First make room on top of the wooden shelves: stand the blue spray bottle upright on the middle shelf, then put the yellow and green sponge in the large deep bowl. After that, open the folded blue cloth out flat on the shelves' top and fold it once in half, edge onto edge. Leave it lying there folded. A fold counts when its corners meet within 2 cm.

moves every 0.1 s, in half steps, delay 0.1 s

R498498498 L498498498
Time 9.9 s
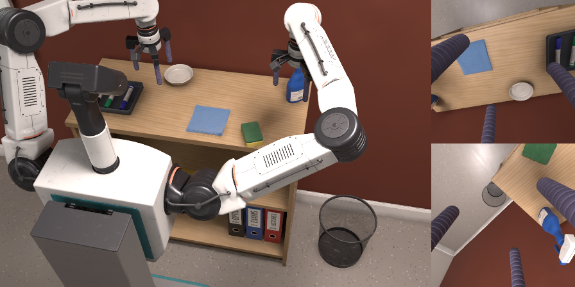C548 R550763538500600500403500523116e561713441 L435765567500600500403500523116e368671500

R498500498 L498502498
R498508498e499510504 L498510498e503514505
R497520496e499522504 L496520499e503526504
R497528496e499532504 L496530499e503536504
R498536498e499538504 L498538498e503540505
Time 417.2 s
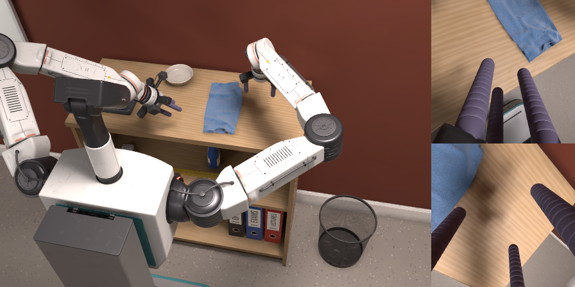C548 R524808591504592540524461589099e560752473 L446810566551579535581469451038e330711527

R440514556510504490500
R440514556510502490500
R442512555510502490500
R441512558510504490500
R440512556510504490500e446514563
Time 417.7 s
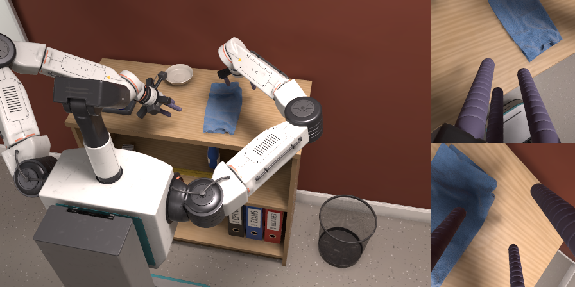C548 R507813608514587547522451584099e549751490 L446810566551579535581469451038e330710527

R444512553510504490500e443512559
R451514549510504490500e444510553
R466514542507502492500
R478514533503500495500
R491514524504500497500
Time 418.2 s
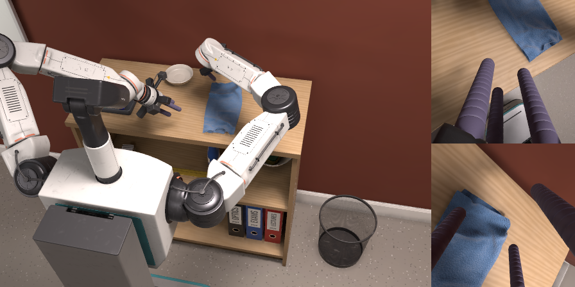C548 R494817621522582552520444580099e534753505 L446810566551579535581469451038e330710527

R498514519
R499510513
R499506506
R500502502
hold
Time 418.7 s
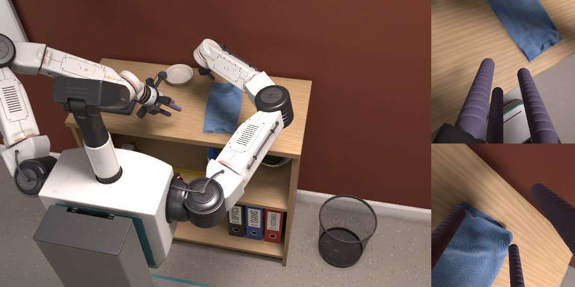C548 R493821626523582553520443580099e529756508 L446810566551579535581469451038e330710527

R500498498500500498500
hold
R498498498500500500500
hold
R499502496
R499506496500500498495
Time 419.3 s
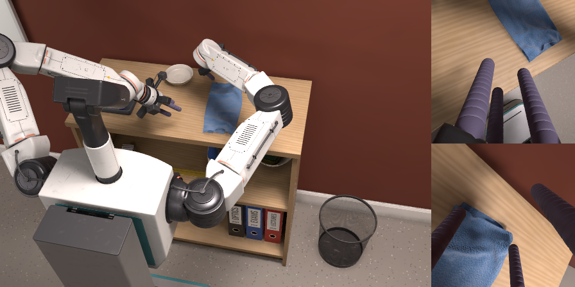C548 R493821626523582553520443580099e529756509 L446810566551579535581469451038e330710527

R499514496
R498516498500500498494
R498516498
R500512498
R502510498503500504500
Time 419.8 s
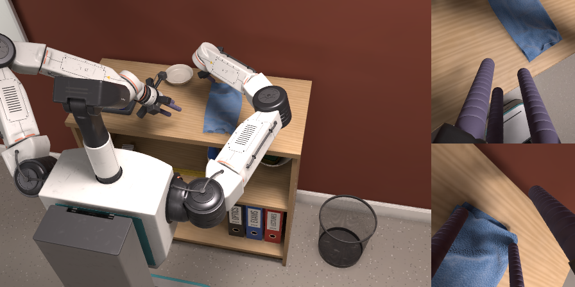C548 R493825626524582552519443580093e528757509 L446810566551579535581469451038e330710527

R502508498503502505500
R502510498501502504500
R500508498501500504500
R500506498
R502504498500502502500
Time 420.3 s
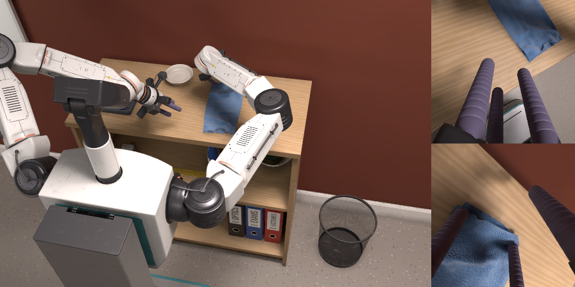C548 R493828626522582553521443579093e529760509 L446810566551579535581469451038e330710527

R500504498500502502500
R500502498
R500502498
hold
hold
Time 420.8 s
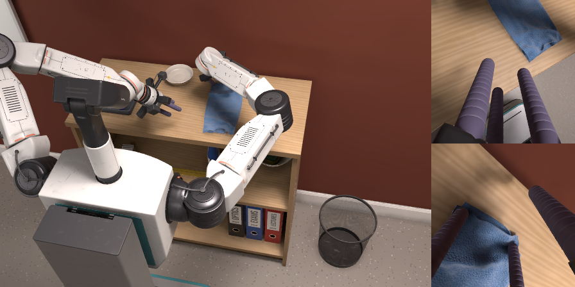C548 R493830626521582553523443579092e529760509 L446810566551579535581469451038e330710527

R499494496
R499488496
R499478496
R499468494
R500464492
R500466492500500498500
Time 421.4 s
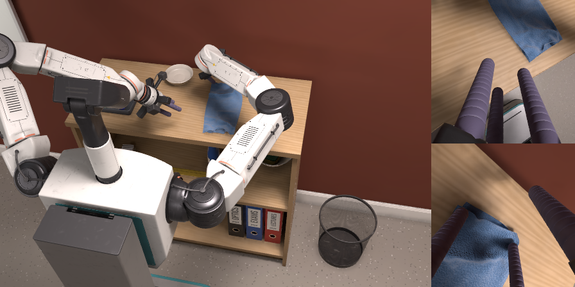C548 R493826626521582553523443579093e530758508 L446810566551579535581469451038e330710527

R501476494
R499484496
R500492498
R500494498
hold
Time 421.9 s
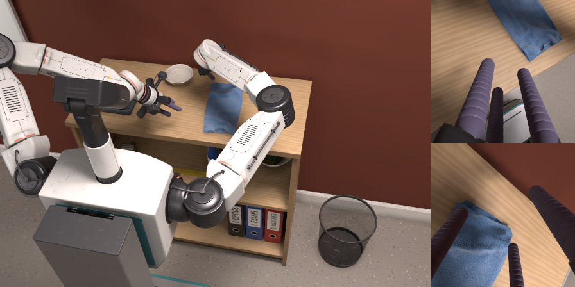C548 R493820625522582553522443579093e530755507 L446810566551579535581469451038e330710527

hold
hold
hold
R502498498
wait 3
R504490491500500500503 L495496497500500500505
